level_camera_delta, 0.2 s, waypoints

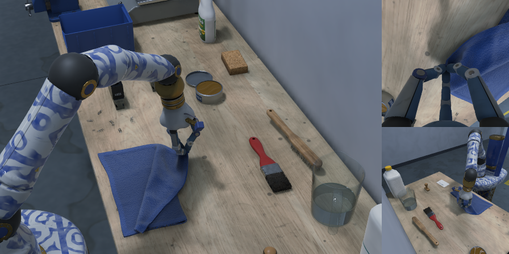R -57 1017 1180, 13 99 -2, -97 12 -21, 3, tips 0 -7 146, 9 6 146, -9 7 146. Camera 1074, -2 63 78, 100 4 0

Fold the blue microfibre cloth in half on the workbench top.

R467463505498511485543t500533474i462477462m537477462
